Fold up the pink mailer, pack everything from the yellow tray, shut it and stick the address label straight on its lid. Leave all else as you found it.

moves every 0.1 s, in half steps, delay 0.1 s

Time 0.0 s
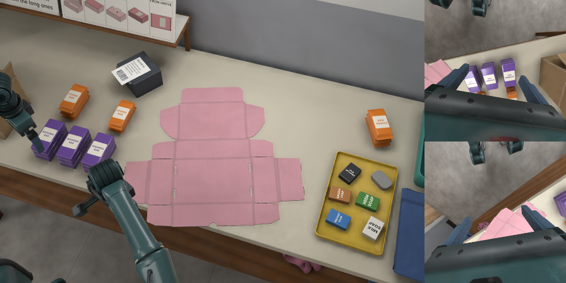C556 R437781382500600500428500569110e472740317 L364779445500600500428500570110e292722424

hold
B501499501
B502496502
B505493505
B507489508
B510486510
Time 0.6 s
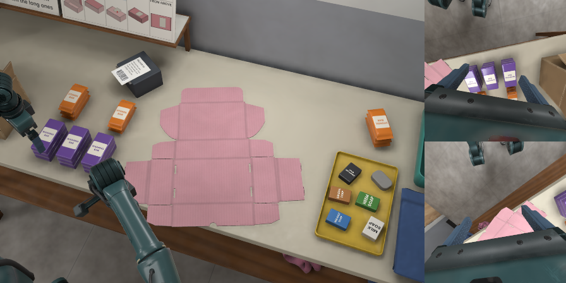C556 R438781382500600500427500569110e474740318 L365779445500600500428500569110e293722423

B512482512
B515479515
B517476518
B519473519
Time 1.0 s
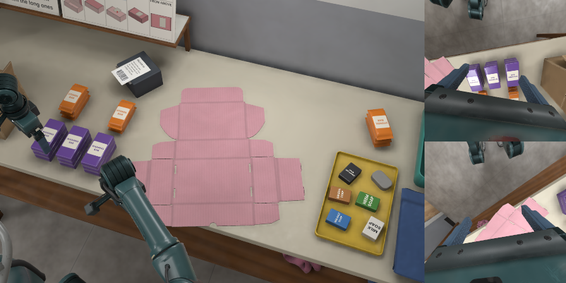C556 R445781384500600500425500566110e483740321 L369779444500600500425500566110e298722419

B521470521
B522468522
B524467524
B525465525
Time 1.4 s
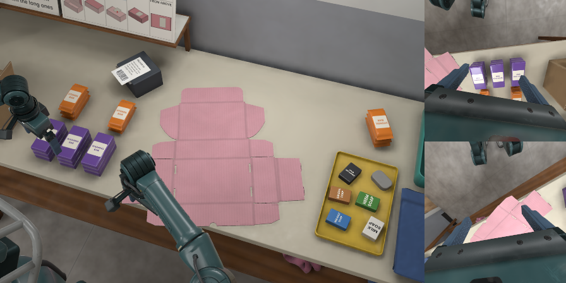C556 R456781387500600500421500561110e497740326 L376779442500600500421500562110e307722413

B526464526
B527462527
B527461528
B528461528
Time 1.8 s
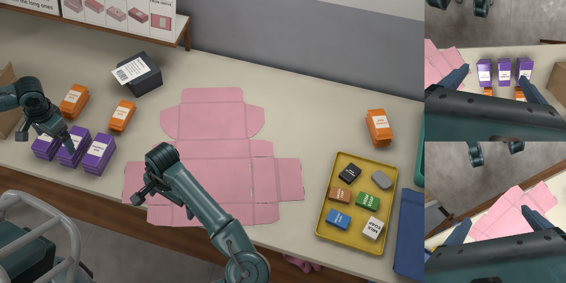C556 R469781392500600500417500555110e515740335 L385779441500600500417500556110e318722407

B528461528
B528461528
B527462527
B526463526
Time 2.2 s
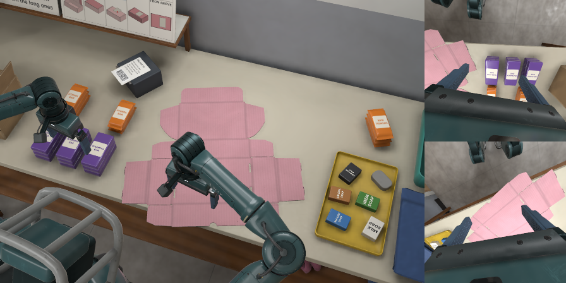C556 R483781399500600500412500548110e533740345 L395780440500600500412500548110e331722401

B525464526
B524465525
B523467524
B522470522
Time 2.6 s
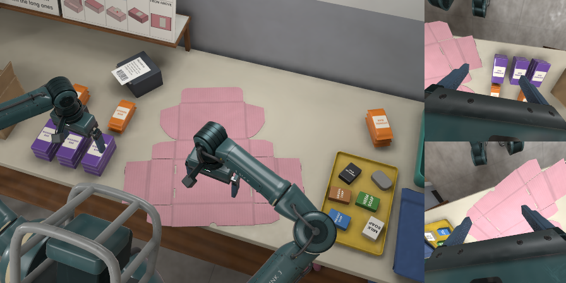C556 R495781406500600500409500541110e550740356 L405779440500600500409500541110e344722396

B520472520
B518475518
B516477516
B513481514
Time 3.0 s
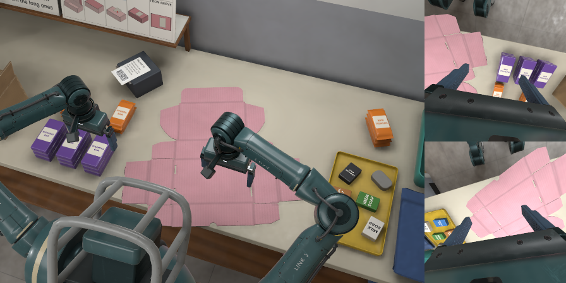C556 R504781412500600500406500535110e562740366 L412779441500600500407500536110e354722393

B511484511
B509487509
B507490507
B504494504
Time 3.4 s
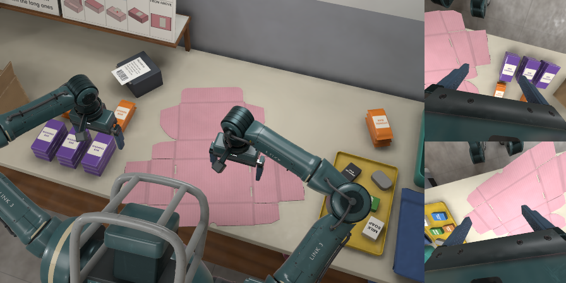C556 R509781416500600500405500532110e569740372 L416779442500600500405500533110e360722392

hold
hold
hold
hold
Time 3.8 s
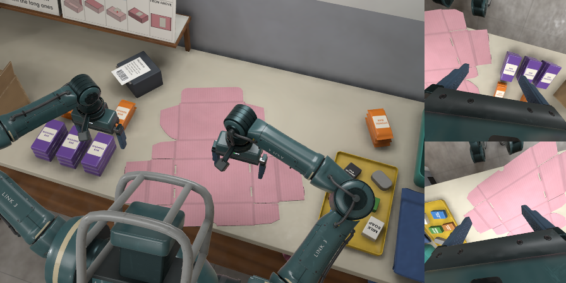C556 R511781417500600500405500531110e570740373 L417779442500600500405500532110e361722392

L496500501500498500500
L492498500500496498500
L485496499501492496500
L479496497501488494500
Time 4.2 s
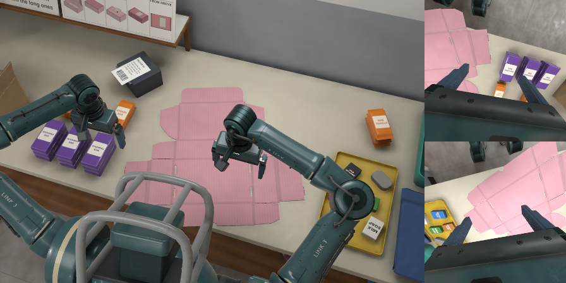C556 R511781417500600500405500531110e570740373 L416779442500600500405500531110e361723391

L474496496501486494500e478512478
L472496496500484492500e476514477
L470498495500482490500e471520474
L468500493497480488500e467528475
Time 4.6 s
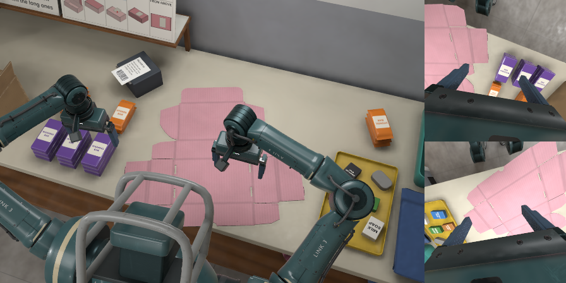C556 R511781417500600500405500531110e570740373 L411778441505600500402505521110e356726387

L467502491497480486500e467534473
L471506490496480484500e465540473
L476510487496480482500e465548475
L483514488493480479500e469554481
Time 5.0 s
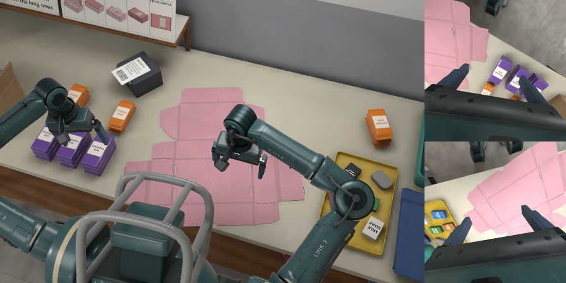C556 R511781417500600500405500531110e570740373 L405779439516599500401516506110e348733381

L489516488491482478500
L499518488491484478500
L509520487491488478500
L518520490489492478500e487568505
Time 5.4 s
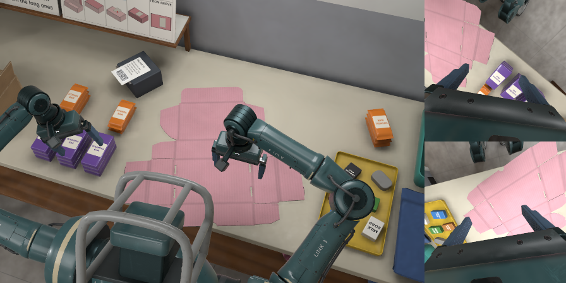C556 R511781417500600500405500531110e570740373 L402782437532595498406532492110e342747378

L527520494489496480500e496566519
L534520496490500482500e500566527
L541520498490504484500e508566535
Re500500500 L544518504491508488500e517560543
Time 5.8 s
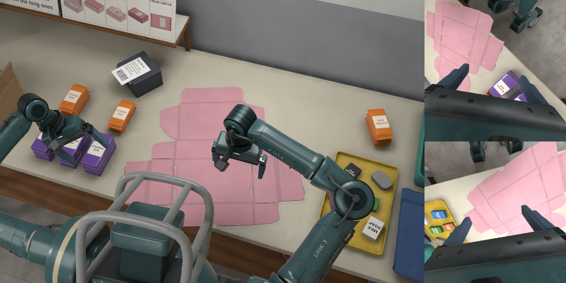C556 R511781417500600500405500531110e570741373 L408787435546588492412545485110e341761381

L547518509494512491500e522550550
L552514512497514497500e530542557
L553512514498516500500e537534561
L553508514501518504500e542518562
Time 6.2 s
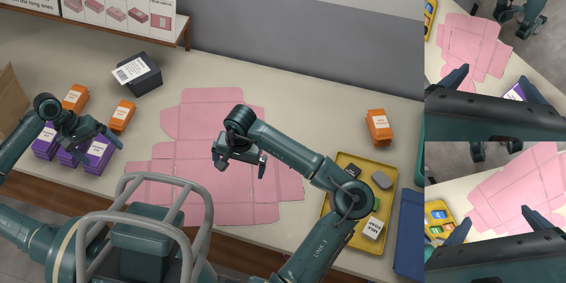C556 R511781417500600500405500531110e570741373 L418790437551585484414550490110e345772392

L555506514504520507500e543506560
L555502514507520511500e547496561
L552498512507518513500e546488555
L550494513510518516500e550478554
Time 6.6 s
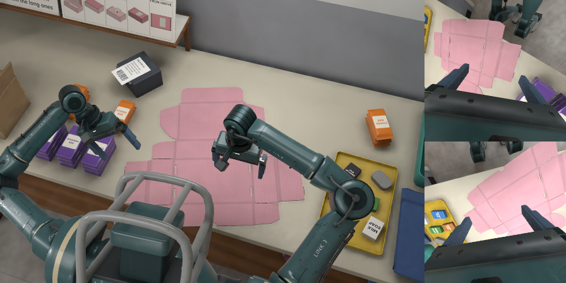C556 R511781417500600500405500531110e570740373 L429792440544587478411545503110e355774405

L544492512512516518500e548470548
Re500500500 L542490511513516520500e545464541
L535486510513514520500e544462537
L529484511513512520500e544458529
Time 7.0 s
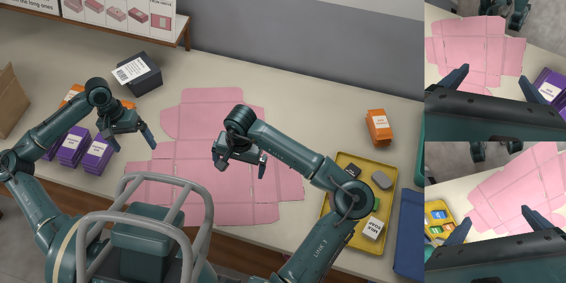C556 R511781417500600500405500531110e570741373 L439790442529594481407532518110e365768415

L525484510515510519500e539456524
L521484511515508519500e535456518
L517482510512506518500e532458515
L513486509512504516500e528468512
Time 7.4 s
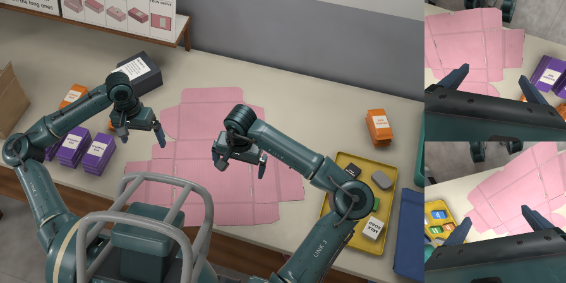C556 R511781417500600500405500531110e570741373 L445786445514598489405516528110e374759421

L510486508511504514500e525470509
L508488506509504512500e520474506
L505490505508502508500e515478503
L503492503506502507500e511482502
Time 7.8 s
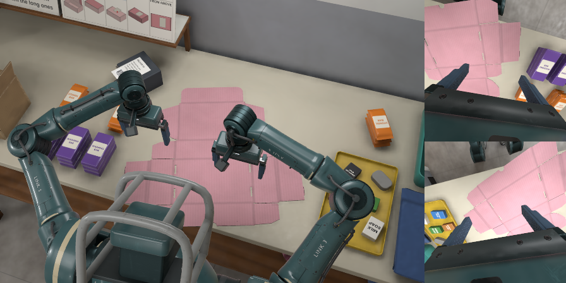C556 R511781417500600500405500531110e570741373 L447783446503600497405504531110e379753423

L500494502
hold
hold
hold
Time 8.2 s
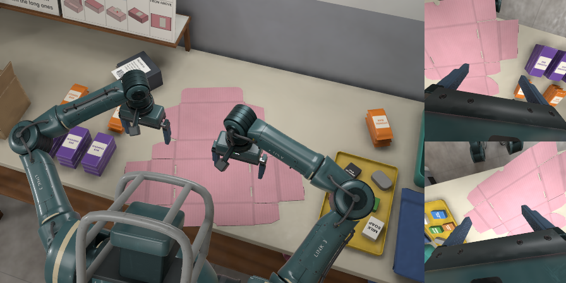C556 R511781417500600500405500531110e570740373 L447782447500600499405500532110e380750423

hold
R496500499499502502500
R489502496498504507500
R480502494497508513500e503500497
R471502492496510517500e505500495
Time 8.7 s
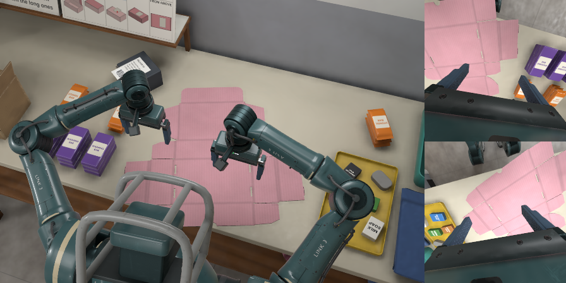C556 R509781416497600499406497533110e570741373 L447782447500600499405500532110e380750423

R465502492495514522500e505500495
R456500490490520527500e505504497
R448494488487524532500e507504496
R439490488484528537500e507504496
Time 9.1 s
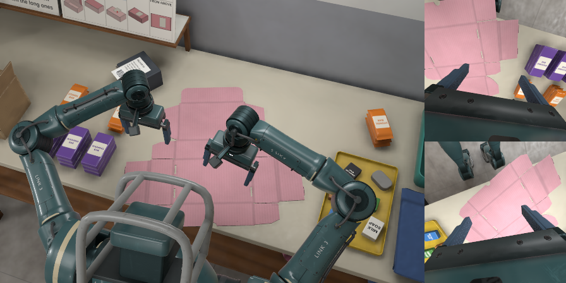C556 R501781414479598495412483545110e571741372 L447782447500600499405500532110e380751423

R435482487479532542500e509504494
R431472488474538545500e512506491
R428462490470544548500e512508491
R429452496463548552500e512508491
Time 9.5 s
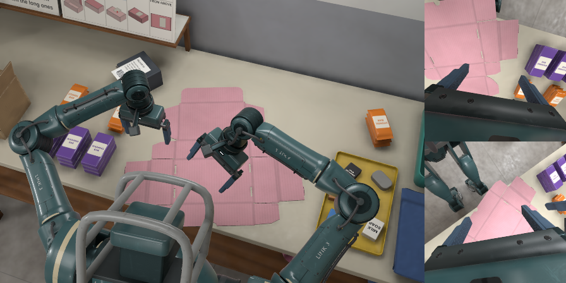C556 R486776412449585490435469569110e573742371 L447782447500600499405500532110e380750423

R433440506456552556500e514508490
R440428516450556557500e514508490
R449420529442558557500e514510490
R463414544434560559500e514510489
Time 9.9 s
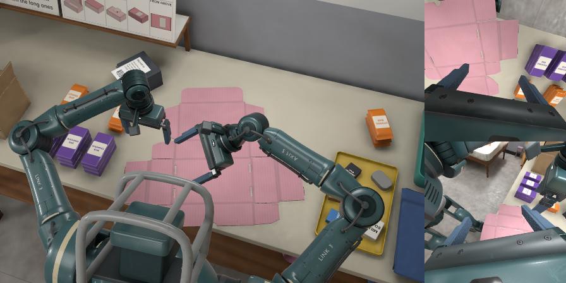C556 R473763414416554493479480596110e575743369 L447782447500600499405500532110e380750423

R481412560427562563500e514510489
R500416576421564564500e517510486
R521428589414564564500e517510486
R543446601411564565500e517512486
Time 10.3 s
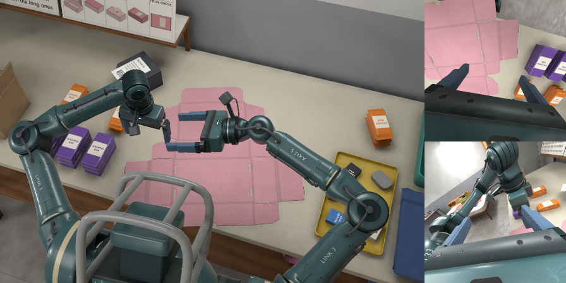C556 R470745428403514517521536591110e578744367 L447782447500600499405500532110e380750423

R563466608409566567500e515512486
R575488606411564566500e512508489
R577508597417562559500
R569524584429560546500
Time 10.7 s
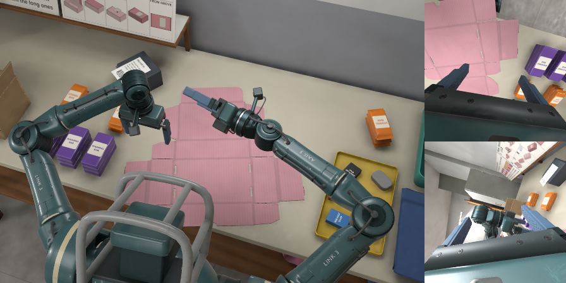C556 R484739450419496559520592534110e581746365 L447782447500600499405500532110e380750423

R555532567444558532500
R540534548455556519500
R534534531463552507500
R533538519465550498500 L500500500
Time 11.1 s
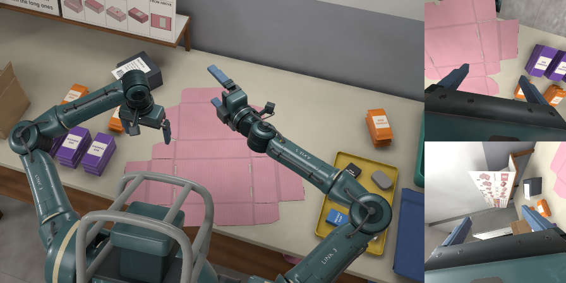C556 R495746463450510586503599490110e579743365 L447782447500600499405500532110e380750423

R543540508465552498500
R557544497462554505500
R577548486457560518500
R596556473453568534500e503502497
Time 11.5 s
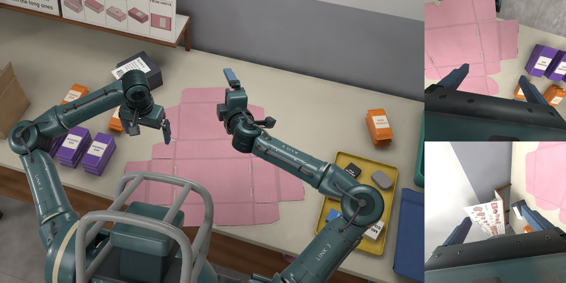C556 R506755464484535592492593464110e574736367 L447782447500600499405500532110e380750423

R607562458449576551500
R612568443447582564500
R603564430450584565500
R588562421452580559500e532532478
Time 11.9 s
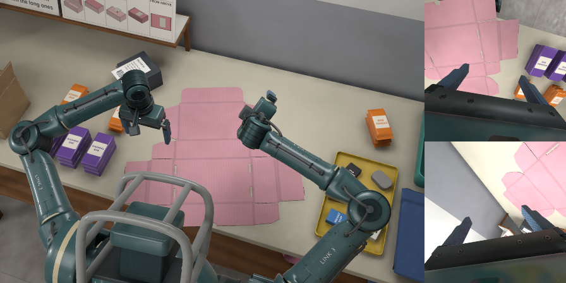C556 R528769453511567574436561454110e577738365 L447782447500600499405500532110e380750423

R573552417455574552500e530534478
R558544416457568545500e528532479
R546534417460562538500e524522478
R536526419462556532500e522522478
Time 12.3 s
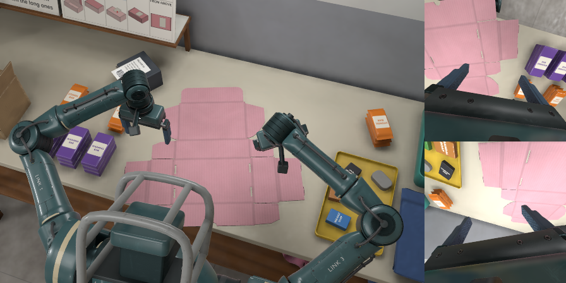C556 R541779436513590541403520485110e583744360 L448782447500600499405500532110e380751423

R529518425465550525500e518520481
R524512435468542520500e515518484
R520508444473534517500e513514485
R516504453476528512500e511510485
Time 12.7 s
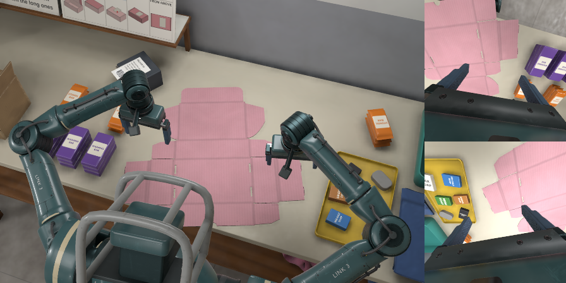C556 R547782420505599514401503516110e587748356 L447782447500600499405500532110e380750423

R511502460481522509500e508510490
R508500471485516506500
R506500482491510504500
R502500491
